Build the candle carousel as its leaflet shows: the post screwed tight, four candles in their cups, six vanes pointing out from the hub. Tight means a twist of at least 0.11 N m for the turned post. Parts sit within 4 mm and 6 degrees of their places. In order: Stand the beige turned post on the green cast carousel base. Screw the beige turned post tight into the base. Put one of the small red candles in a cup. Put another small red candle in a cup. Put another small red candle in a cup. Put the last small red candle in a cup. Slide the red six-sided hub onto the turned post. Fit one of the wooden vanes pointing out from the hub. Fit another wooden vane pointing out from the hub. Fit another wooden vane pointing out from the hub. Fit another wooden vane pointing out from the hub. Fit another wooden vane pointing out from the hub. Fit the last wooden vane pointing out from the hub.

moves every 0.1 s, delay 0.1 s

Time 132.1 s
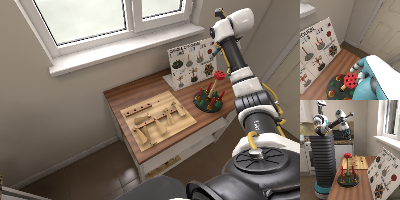C549 R579599413470594516580516557051t515502624i515592626m507544574r490540566l478539559e576586317 E472549

R435502485492502518500
R439512486493501517500
R445525487494501516500
R462544490495501511500
R480557494497501506500
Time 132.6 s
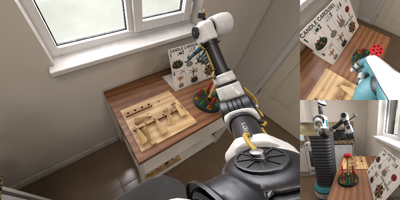C549 R548605406444582507573546551051t515502624i515592626m507544574r490540566l478539559e567592319 E472549

R493565497
R498568498500500501500
R500567499
R500568499
R500567499
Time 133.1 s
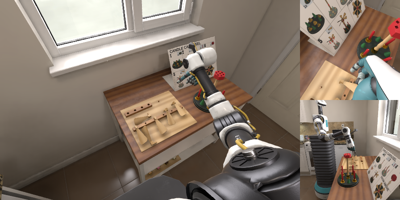C549 R545640406441580505571549550051t515502624i515592626m507544574r490540566l478539559e564604311 E472549

R500565498
R500558498
R500551499
R499537500
R499522499
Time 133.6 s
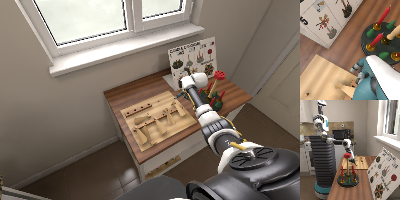C549 R545671406441580505571550550051t515502624i515592626m507544574r490540566l478539559e555611309 E472549

R499508499
hold
R500498499
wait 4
R499497499
hold
